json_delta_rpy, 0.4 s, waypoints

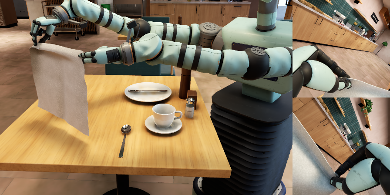R 780 -481 316, 47 -13 -87, 88 17 45, 0, tips 13 33 103, 14 44 104, 6 38 53. L 734 -251 310, 33 -93 -18, -94 -34 0, 0, tips 11 -34 105, 15 -41 105, 5 -38 53. Camera 1046 359 492, -61 -66 -43, -74 68 0

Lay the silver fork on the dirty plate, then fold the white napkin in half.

{"right": {"position": {"x": -0.3, "y": -0.6, "z": 0.1}, "thumb": {"thumb_x": 0.9, "thumb_y": 12.0, "thumb_z": -4.6}, "index": {"index_x": 1.7, "index_y": -10.9, "index_z": -4.9}, "middle": {"middle_x": 0.0, "middle_y": 0.1, "middle_z": 0.0}}, "left": {"position": {"x": -0.1, "y": 0.8, "z": 0.1}, "thumb": {"thumb_x": 3.7, "thumb_y": -19.5, "thumb_z": -8.1}, "index": {"index_x": 2.3, "index_y": 17.0, "index_z": -7.9}, "middle": {"middle_x": 0.0, "middle_y": 0.0, "middle_z": -0.1}}}
